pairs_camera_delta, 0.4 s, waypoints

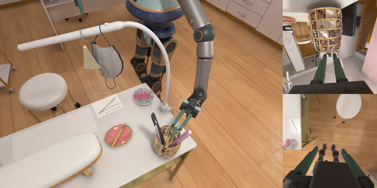R -311 -435 871, 0 61 79, -49 -69 53, 80. L 150 131 717, -59 54 -60, 80 50 -35, 20. Camera 793, 0 -61 -79

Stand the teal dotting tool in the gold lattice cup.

R: position x=+0 y=+0 z=+0 | L: position x=+28 y=-35 z=+1 rotation rx=+0.6 ry=-1.3 rz=+4.6 grip=+30
